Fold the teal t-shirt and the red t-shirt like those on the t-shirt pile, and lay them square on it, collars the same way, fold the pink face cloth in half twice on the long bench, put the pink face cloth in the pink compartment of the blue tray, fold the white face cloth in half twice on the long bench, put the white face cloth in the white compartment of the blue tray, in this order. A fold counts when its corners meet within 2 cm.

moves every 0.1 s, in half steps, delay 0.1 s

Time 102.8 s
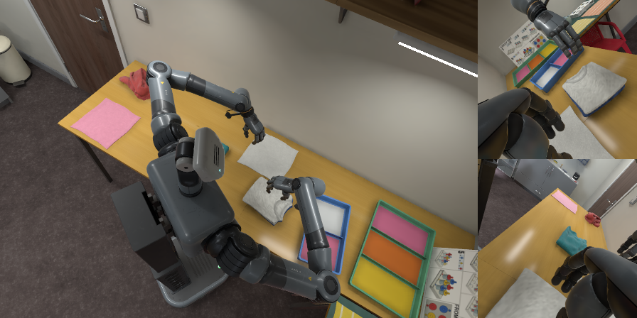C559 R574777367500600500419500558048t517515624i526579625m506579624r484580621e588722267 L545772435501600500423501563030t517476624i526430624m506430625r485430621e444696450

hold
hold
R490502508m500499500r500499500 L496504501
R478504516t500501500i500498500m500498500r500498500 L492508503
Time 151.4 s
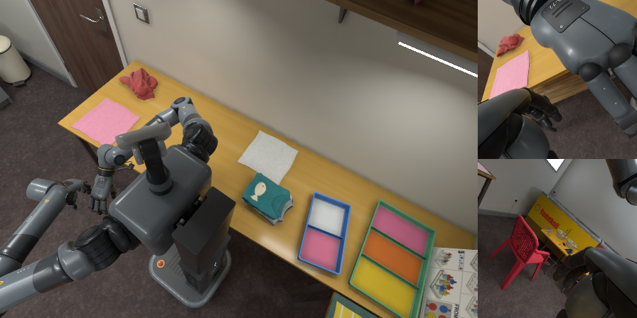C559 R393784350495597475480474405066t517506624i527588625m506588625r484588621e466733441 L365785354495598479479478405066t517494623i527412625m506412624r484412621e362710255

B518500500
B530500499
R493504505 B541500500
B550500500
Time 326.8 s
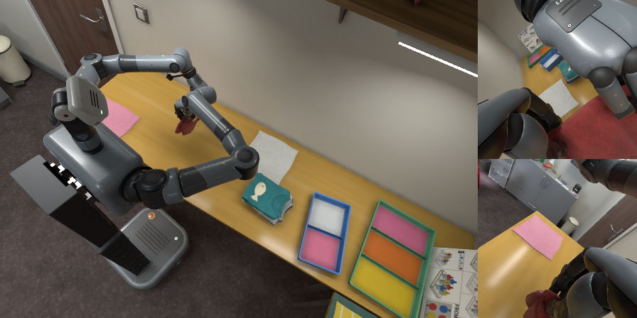C559 R465753446500600500414500550004t516538623i525559625m506559625r487554622e526693357 L480753471501600501414500550007t517460621i525437625m506437626r487446621e373713472

hold
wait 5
R500496500 L500496500
R500486500e500488500 L500486500e500484500
R500472500e500472500 L500470500e500470500
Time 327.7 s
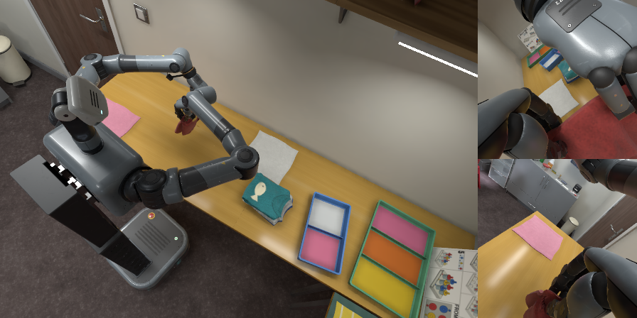C559 R465752446500600500414500550004t516538623i525559625m506559625r487554622e526693357 L480753471501600501414500551007t517460621i525437625m506437626r487446621e373713472

R499464498e500462500 L500462500e500462500
R499468498e500466500 L499468498e500468500
R499480498e500480500 L499482498e500480500
hold
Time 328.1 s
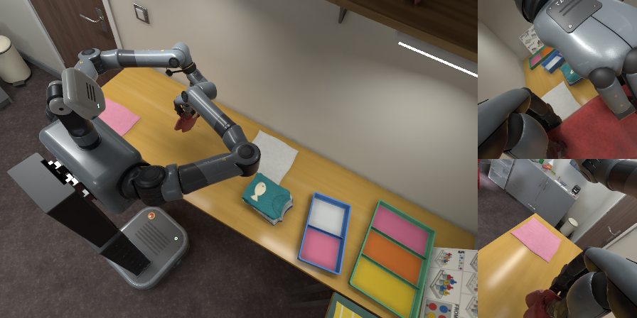C559 R465746446500600500414500550004t516538623i525559625m506559625r487554622e526686357 L480746471501600501414500550007t517460621i525437625m506437626r487446621e373706472

hold
hold
hold
hold
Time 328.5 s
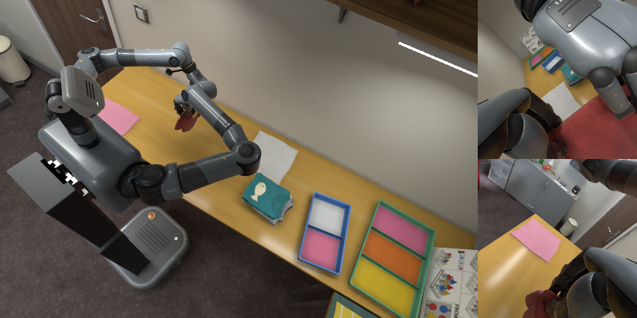C559 R465745446500600500414500550004t516538623i525559625m506559625r487554622e526685357 L480746471501600501414500550007t517460621i525437625m506437626r487446621e373705472

hold
hold
R502500499 B501500496
B504500486
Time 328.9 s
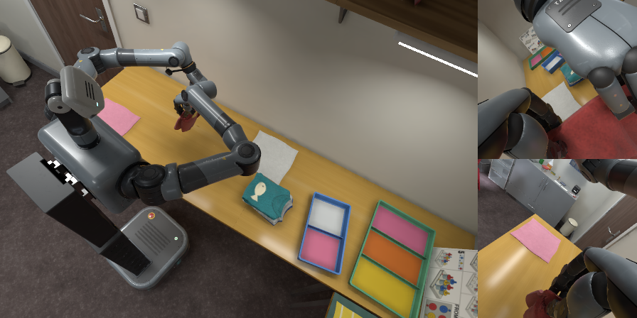C559 R465745446500600500414500550004t516538623i525559625m506559625r487554622e526685357 L480746471501600501414500550007t517460621i525437625m506437626r487446621e373705472

L502500499 B508500473
L506500498 B512500460
B516499449
L508500499 B519499440
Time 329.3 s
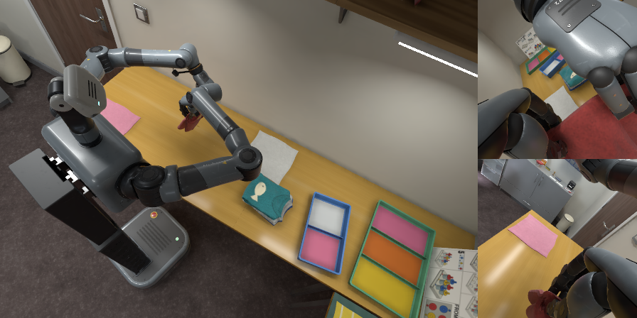C559 R473745443501600500417500556004t516538623i525559625m506559625r487554622e528685350 L490746468501600501417501556007t517460621i525437625m506437626r487446621e384705476

R506500498 L506500498 B520499434
L501500497500502500500m500515493 B522499429
B523498424
Rr500496499 B524498422
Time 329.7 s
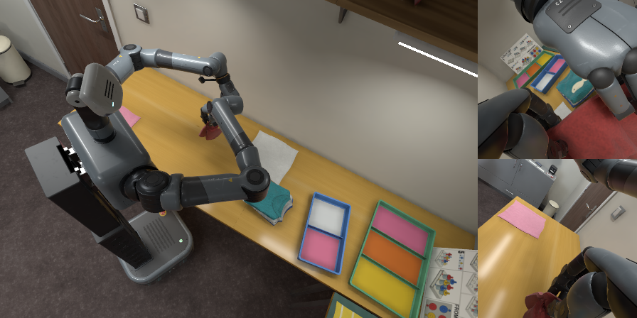C559 R497745434500600500430500571004t516538623i525559625m506559625r487555622e532685331 L518746454501600500430500572006t519460621i525437625m506438626r487446621e415705483

R501500497r501492496 L503500497t503470484 B524498422
Rr501491496 B524498425
B522498428
B520499435
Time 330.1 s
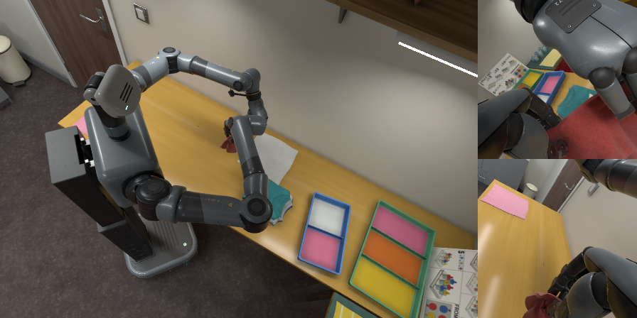C559 R522745416500600500448500586004t515538623i525558625m506559625r487553621e532685308 L547746431501600500449501586005t519460621i525438625m506438625r487446621e454705484

B518499443
L494496502 B515499451
Rt508536481 B512499460
L497500503i498525489 B509499473
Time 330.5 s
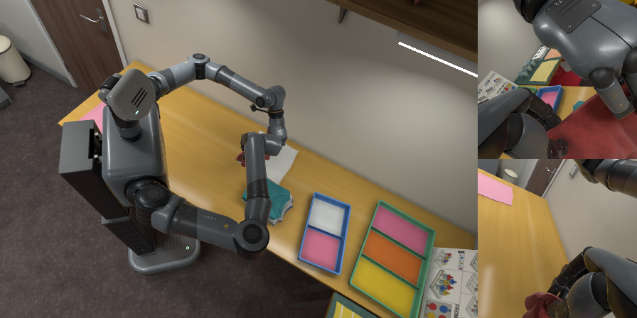C559 R537745399500600500464500593004t514538623i524558625m506559625r487552621e528685292 L565746409501600500465500594005t519460621i525438625m506438625r487446621e482705478

R497498503 L497500503 B505500485
R496498506t508536481 L498498505
hold
hold
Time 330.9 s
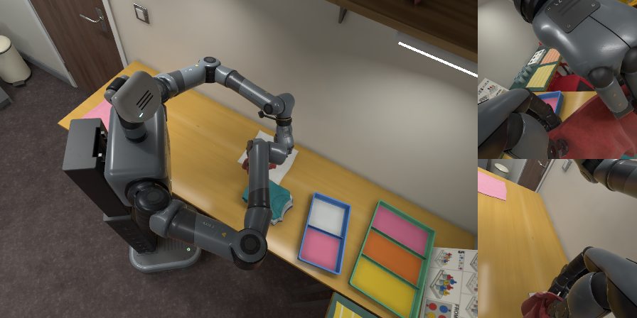C559 R542745394500600500469500595004t514538623i524558625m506559625r487552621e527685287 L570746402501600500470500595005t519460621i525438625m506439625r487446621e491705475

hold
hold
hold
hold
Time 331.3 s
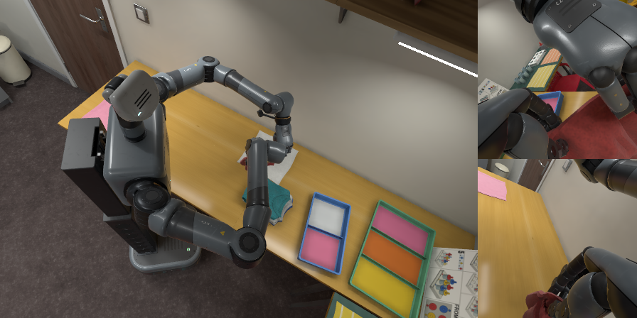C559 R541745394500600500469500595004t514538623i524558625m506559625r487552621e527685287 L569746403501600500470501595005t519460621i525438625m506439625r487446621e490705475

hold
L496500501500500500500
L498500501
hold
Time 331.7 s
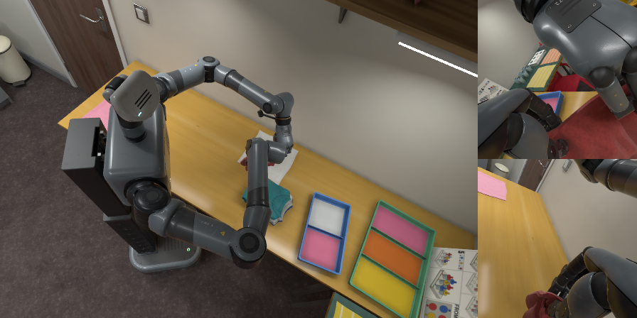C559 R541745394500600500469500595004t514538623i524558625m506559625r487552621e526685287 L569746403501600500470501595005t519460621i525438625m506439625r487446621e490705475

hold
hold
L500498500
hold
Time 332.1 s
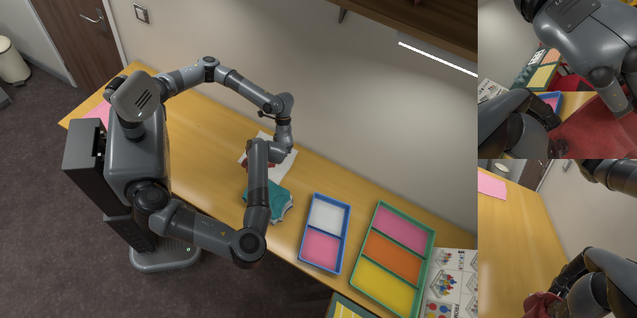C559 R541745394500600500469500595004t514538623i524558625m506559625r487552621e526685287 L569746403501600500470500595005t519460621i525438625m506439625r487446621e490705475

hold
hold
hold
hold
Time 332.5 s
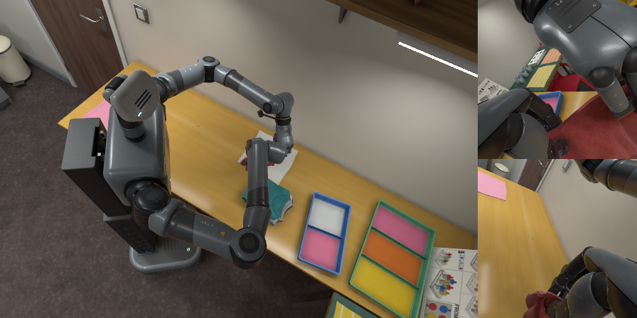C559 R541745394500600500469500595004t514538623i524558625m506559625r487552621e526685287 L569746403501600500470500595005t519460621i525438625m506439625r487446621e490705475

hold
hold
hold
hold
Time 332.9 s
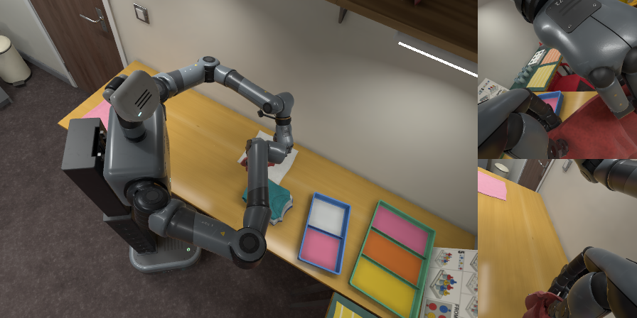C559 R541745394500600500469500595004t514538623i524558625m506559625r487552621e526685287 L569746403501600500470500595005t519460621i525438625m506439625r487446621e490705475

hold
hold
hold
hold
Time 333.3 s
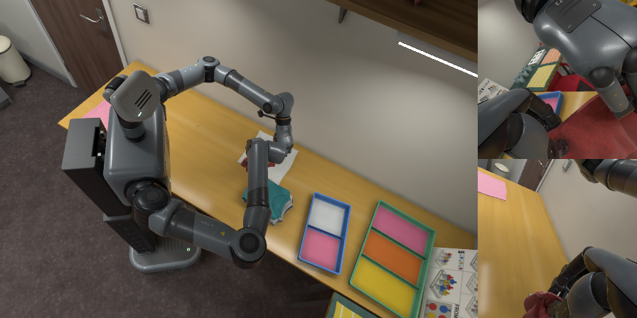C559 R541745394500600500469500595004t514538623i524558625m506559625r487552621e526685287 L569746403501600500470500595005t519460621i525438625m506439625r487446621e490705475

hold
hold
hold
hold
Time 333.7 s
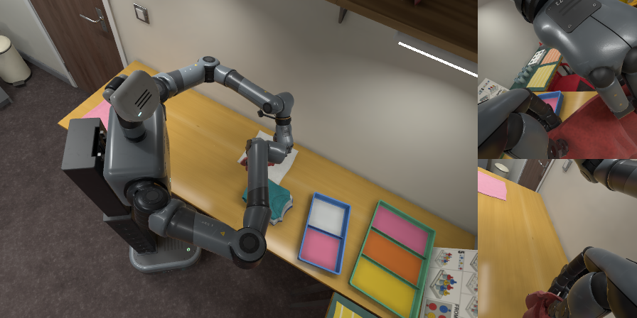C559 R541745394500600500469500595004t514538623i524558625m506559625r487552621e526685287 L569746403501600500470500595005t519460621i525438625m506439625r487446621e490705475

hold
hold
hold
hold
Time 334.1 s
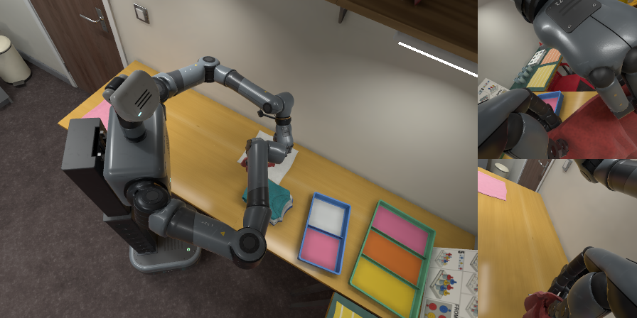C559 R541745394500600500469500595004t514538623i524558625m506559625r487552621e526685287 L569746403501600500470500595005t519460621i525438625m506439625r487446621e490705475

hold
hold
hold
hold
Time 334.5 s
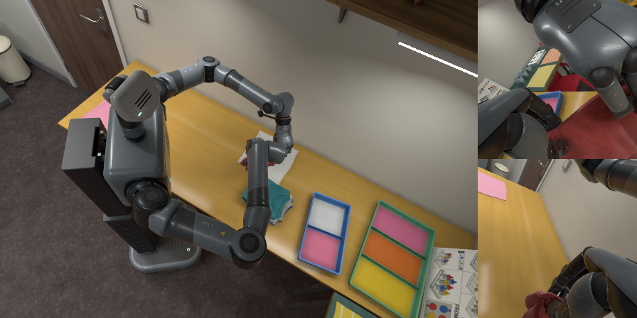C559 R541745394500600500469500595004t514538623i524558625m506559625r487552621e526685287 L569746403501600500470500595005t519460621i525438625m506439625r487446621e490705475

hold
hold
hold
hold
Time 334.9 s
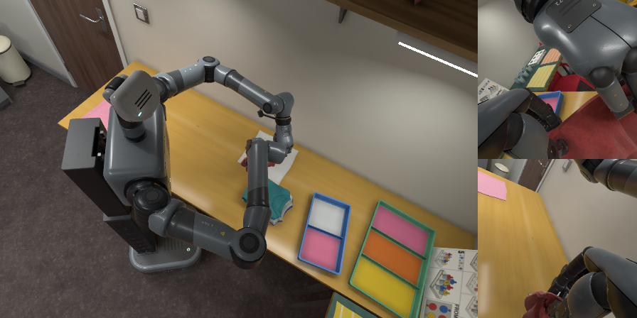C559 R541745394500600500469500595004t514538623i524558625m506559625r487552621e526685287 L569746403501600500470500595005t519460621i525438625m506439625r487446621e490705475

hold
Ri498477489
hold
hold
hold
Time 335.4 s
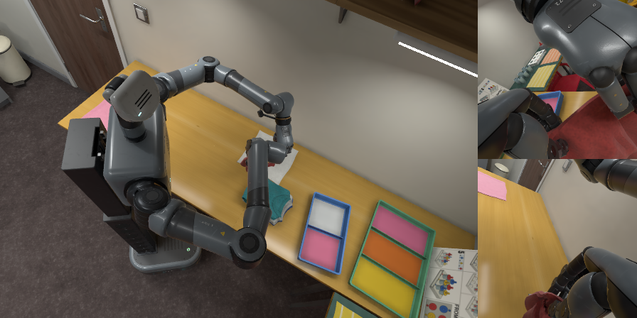C559 R541745394500600500469500595004t514538623i524558625m506559625r487552621e526685287 L569746403501600500470500595005t519460621i525438625m506439625r487446621e490705475

hold
hold
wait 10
R504500494500498500500 L505500496
R512502485497496499500 L512500491497498499500
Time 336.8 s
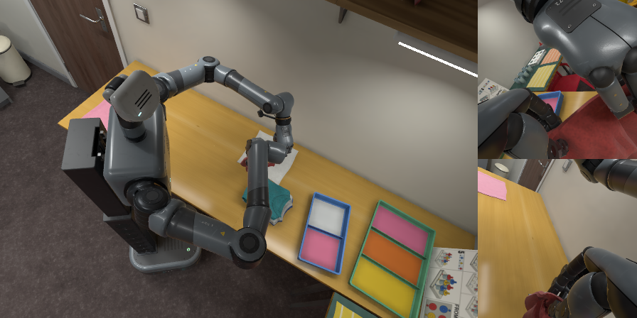C559 R541745394500600500469500595004t514538623i524558625m506559625r487552621e526685287 L569746403501600500470500595005t519460621i525438625m506439625r487446621e490705475

R523502475495492498500 L520500484495492498500
R532502465492488496500 L526502478493486498500
R541500455490484497500 L534500471490482497500
R546500447488480496500 L541500466489480493500
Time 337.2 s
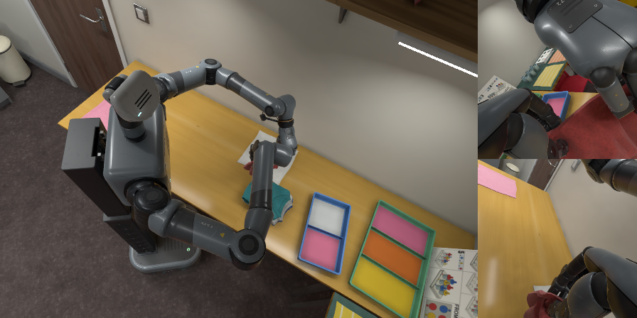C559 R547745388502600496462505592004t514538623i524558625m506559625r487552621e526686286 L574746399502600496463505593005t519460621i525438625m506439625r487446621e492706473

R549500442487478494500 L542500463489480493500
R548500440487478494500e501492502 L539502462487478494500
R549500442487478494500e502488506 L539504462486478492500
R550502445486478492500 L538506465488478490500
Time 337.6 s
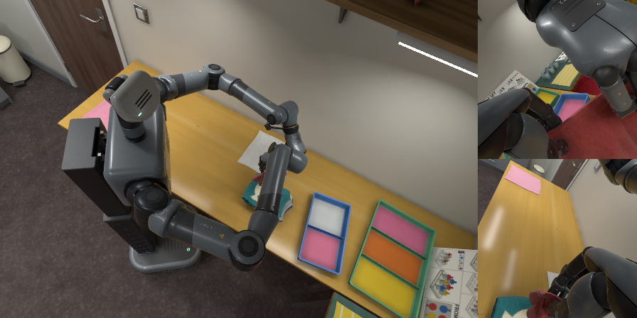C559 R558745375508599488448514584004t514538623i524557625m506559625r487552621e526686286 L583746390508599488449514585005t518459621i525438625m506438625r487446621e496709469

R547504453488480491500 L535506468488480490500
R544504456488484491500m500486494 L531508469488482491500
R541502460488486491500 L526506473490484491500m500515493r500501500
R537500463488486491500 L524504478490486491500
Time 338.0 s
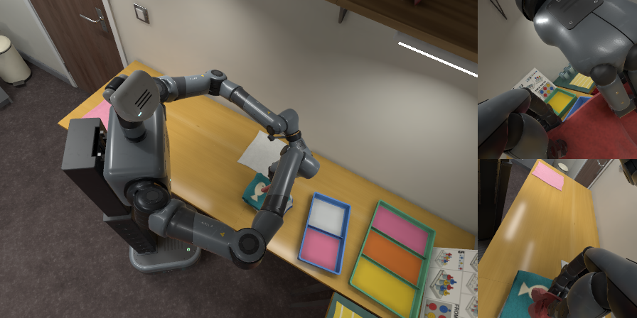C559 R568746365515597482438524575004t515537623i524557625m506558625r487551621e526685287 L591748383516597481439524575005t518459621i525438625m506438626r487446621e498713465

R534502466490486489500t507537481 L522504479490486489500
R533504469489486487500 L524506478489486487500
R533506469487486488500 L523508477489486487500
R536510470488486490500 L524508478489486487500
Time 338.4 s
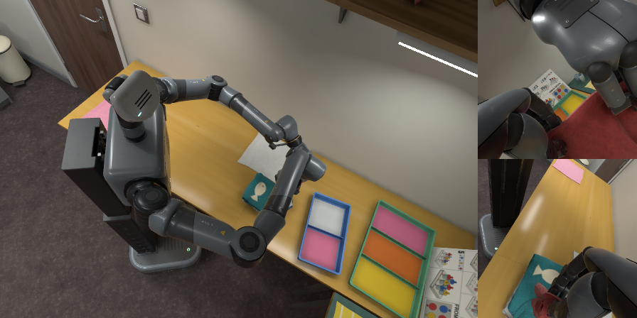C559 R576747357525594476433535566004t515537623i524557625m506558625r487551621e527685288 L597749378525594476434535566005t517459621i525438625m506438626r487447621e498718461

R536510472490486489500i498477489 L522508479489486487500
R533508473490486489500e503494508 L522506479490486489500
R529508474491488488500 L518506480491488488500
R526508478491490488500 L517506483491490488500
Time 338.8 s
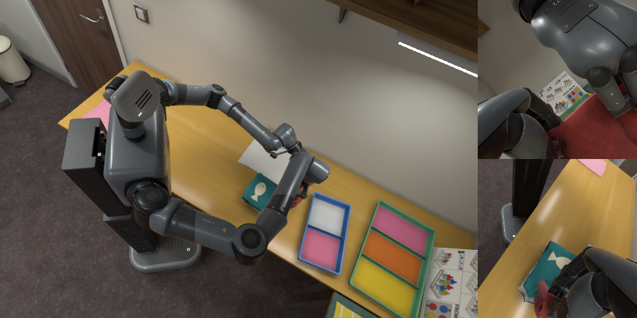C559 R584749351535589472430545555004t515537623i524557625m506557625r487550621e527685290 L603750373535589472431545556005t517459621i525438625m506438626r487447621e498725456

R523508481492492490500 L514508486492492490500
R518506485495492491500 L511506490495492491500
R513504489 L508502493495494493500
R507502491497498497500 L504502494
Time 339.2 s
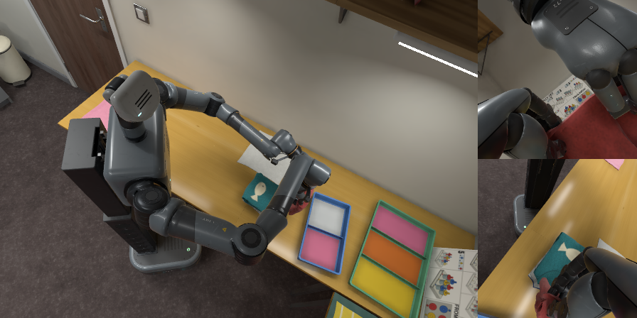C559 R589750347542586471430552549003t516537623i524557625m506557625r487550621e527685290 L606751371543586471430552550005t516459621i525438625m506437626r487447621e497732450

R503500497497498497500 L504500499499498496500
hold
R498500501
hold
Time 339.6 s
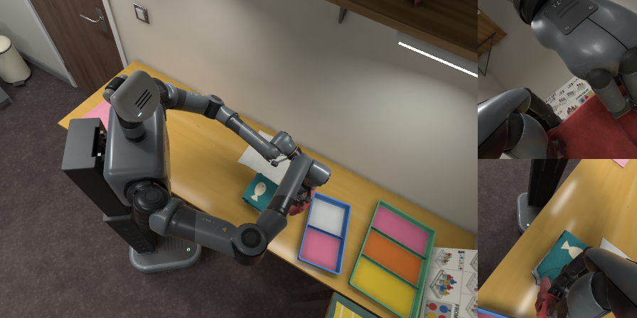C559 R590751347544585470430553547003t516537623i524557625m506557625r487550621e527685290 L607751370545584470431554549005t516459621i525438625m506437626r487447621e496734449

hold
hold
hold
hold
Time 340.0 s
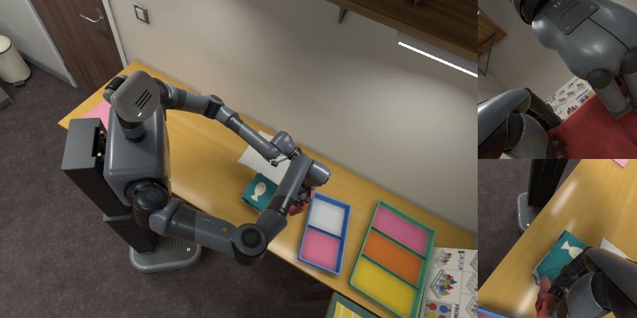C559 R590751346544585470430553547003t516537623i524557625m506557625r487550621e527685290 L607751370545584470431554549005t516459621i525438625m506437626r487447621e496734449

hold
hold
hold
hold
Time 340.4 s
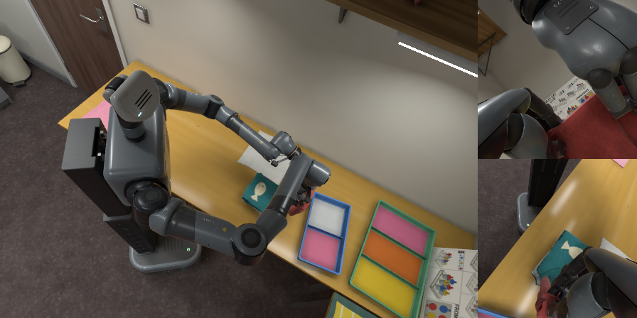C559 R590751346544585470430553547003t516537623i524557625m506557625r487550621e527685290 L606751370545584470431554549005t516459621i525438625m506437626r487447621e496734449

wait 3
R501504497 L501508497
R506512493 L504516494
R511524490 L509530490
R514534486 L516538490
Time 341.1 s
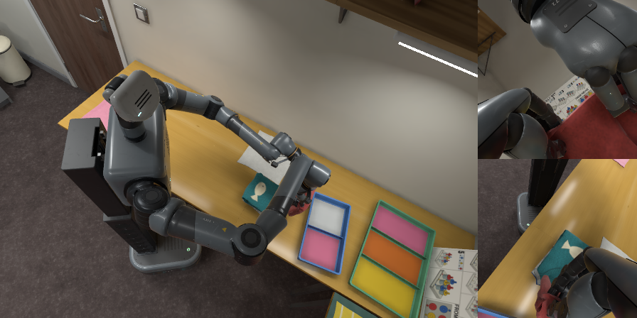C559 R590752346544585470430553547003t516537623i524557625m506557625r487550621e527686290 L607753370545584470431554549005t516459621i525438625m506437626r487447621e496734448

R516542486 L517546487
R516544486 L517550487
R513542489 L511548490
R508538493e502510506 L506542493
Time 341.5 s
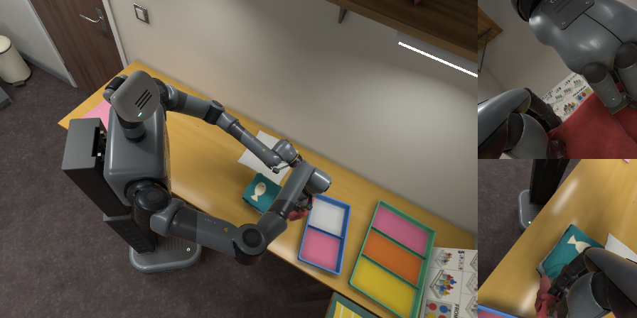C559 R594760343544585470430553547003t516537623i524557625m506557625r487550621e528690291 L610763367544585470431553549005t516459621i525438625m506437626r487447621e497736442

R503534497 L504538499
R498532501 L501534502
R494528502 L497530503
R492522503 L494524502
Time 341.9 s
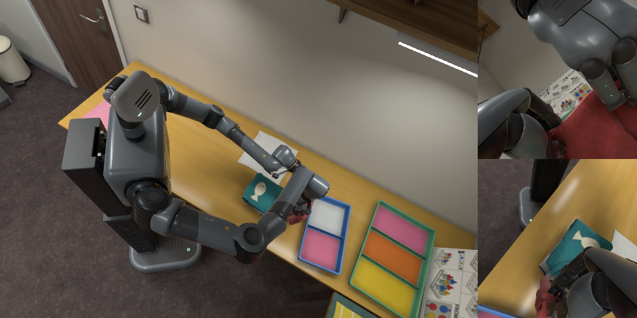C559 R595768342544585470430553547003t516537623i524557625m506557625r487550621e529693292 L612771366545584470431554549005t516459621i525438625m506437626r487447621e497738438

R488514507 L491514505
R481508511502502499500 L485506512500502500500
R473504514 L476504517
R468504518500502500500 L470504517500502500500
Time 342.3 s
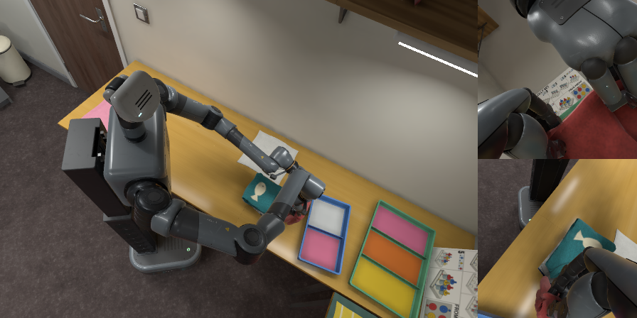C559 R592772344544585470430553548003t515537623i524557625m506557625r487550621e528694292 L610775367544584470431553549005t516459621i525438625m506437626r487447621e495740439

R466504519500502500500 L469506520500502500500
R467506521499504498500 L470506522500504500500
R466506523 L467506521
R463508526497502499500 L467506521500502500500
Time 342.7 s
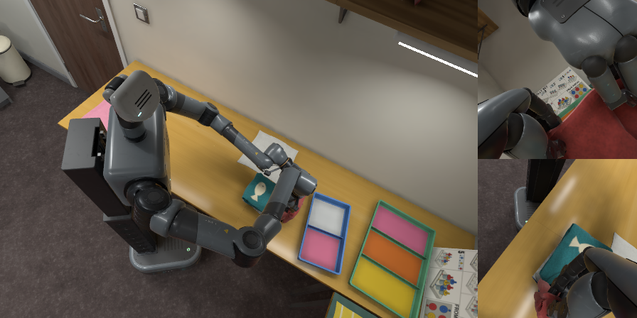C559 R586773348544584469431554549003t515537623i524557625m506557625r487550621e528694290 L603776371544585469432553550005t516459621i525438625m506437626r487447621e490742446

R461510527497502497500 L468510524
R461514527 L468512524
R463516526499500496500e502498506 L468514522
R465516526496500495500 L469516520
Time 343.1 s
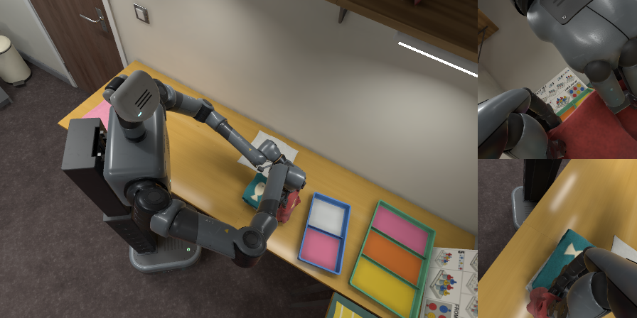C559 R578775353545583467433556549003t515537623i524556625m506557625r487550621e528695290 L596778376543585469432553551005t516459621i525438625m506437626r487447621e484745452

R468516522 L473516519
R470518517499500498500 L475518520
R476518515499500498500 L478516516
R480520514499498496500t507538480 L481518513
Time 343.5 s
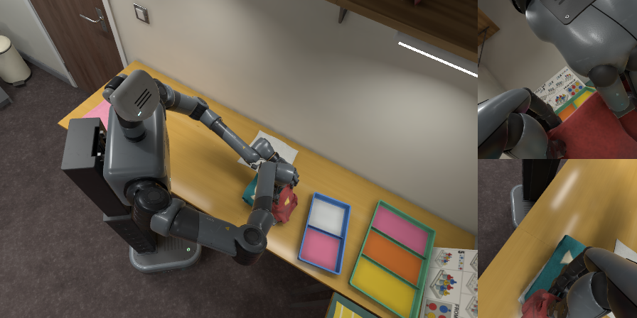C559 R571779358547581465434558548003t515537623i524556625m506557625r487550621e528696292 L590781380543585469432553551005t516459621i525438625m506437626r487447621e478747456

R482520515 L481518513
R483520517497500497500 L480520514
R480522516 L481520513
R479524512499500496500 L481522513
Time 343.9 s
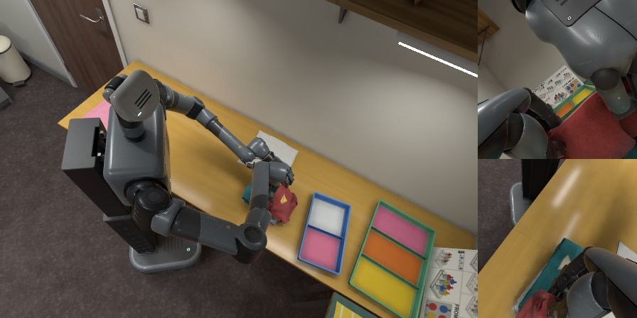C559 R567783361549580465435560547003t516537623i524556625m506557625r487550620e529698294 L586785383543585469432553551005t516459621i525438625m506437626r487447621e473748458

R479524512 L483522513
R481524511499500498500 L483524511
R481522511497500497500 L482522509
R483522513 L481520511
